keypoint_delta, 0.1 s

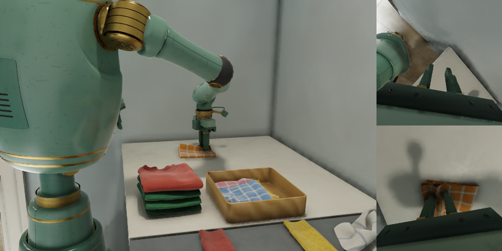R 65 405 1307, 2 100 1, 43 0 -90, 22. L -288 335 1318, 14 95 27, 69 -29 66, 30. Base. Camera 1222, 0 24 97, 100 -1 0

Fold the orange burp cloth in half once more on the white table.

R501502498499501503502501495 L500500500 B500500500
